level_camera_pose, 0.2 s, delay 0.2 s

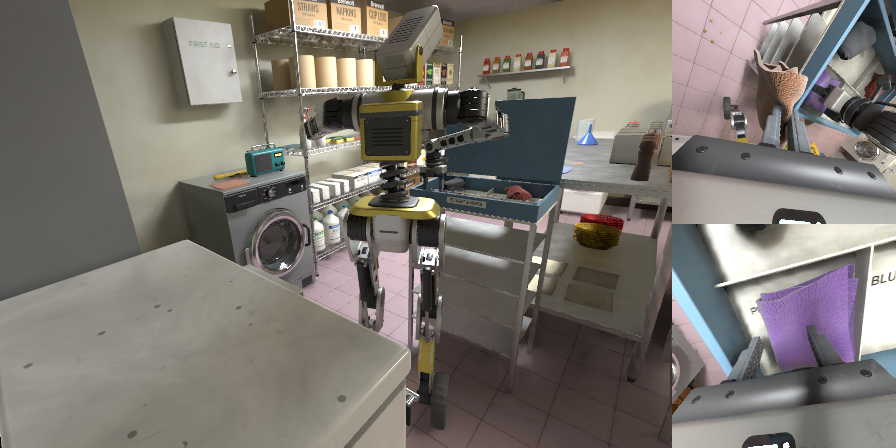R 425 421 1502, 4 100 -4, 74 -5 -68, 62. L 245 264 1590, 38 91 -17, 84 -42 -36, 11. Base. Camera 1266, -2 34 94, 100 6 0
R606605625504600496574495432062 L561566647538591483584458464011 B500500500

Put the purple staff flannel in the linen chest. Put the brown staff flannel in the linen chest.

R606604625504600496574495433062 L561566648539591484584458466008
